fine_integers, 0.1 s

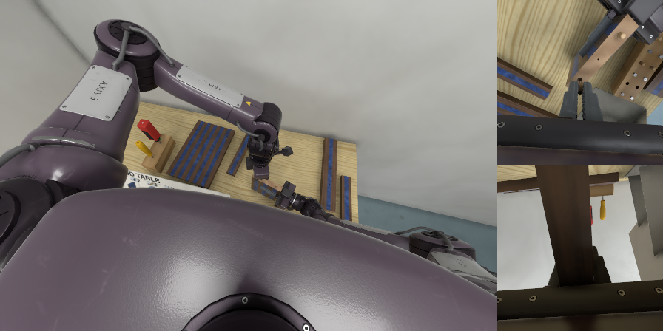R 354 9 110, 25 97 0, -97 25 0, 22. L 362 41 199, 0 0 -100, -94 -34 0, 6. Base. Camera 115 14 788, 42 11 -90, 25 -97 0
35395,851,11033,-10202,13161,10228,2178,36217,4101,19854,25702,-18054,28,601,0,0,0

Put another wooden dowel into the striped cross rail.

35412,851,11050,-10197,13171,10243,0,36245,4191,19283,25704,-18042,30,0,6,-6,1
